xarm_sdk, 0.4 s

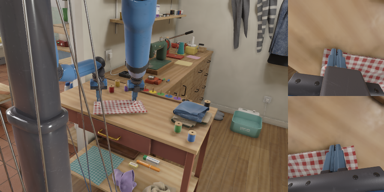R 581 57 842, 18 16 -97, 66 -75 0, 2. L 448 222 841, 4 3 -100, 63 -78 0, 2. Base. Camera -492 -530 1419, 82 40 -42, 46 -88 7
right.set_servo_cartesian([580.8, 56.5, 841.8, -179.8, -13.8, 41.1])
right.set_gripper_position(19)
left.set_servo_cartesian([447.7, 221.9, 841.4, 179.8, -3.0, 39.0])
left.set_gripper_position(19)
base.move(0.0, 0.0, 0.0)

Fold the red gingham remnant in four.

right.set_servo_cartesian([581.3, 57.1, 841.4, -179.8, -13.8, 41.1])
right.set_gripper_position(381)
left.set_servo_cartesian([447.7, 222.1, 840.5, 179.7, -3.0, 39.0])
left.set_gripper_position(381)
base.move(0.1, 0.1, 0.0)
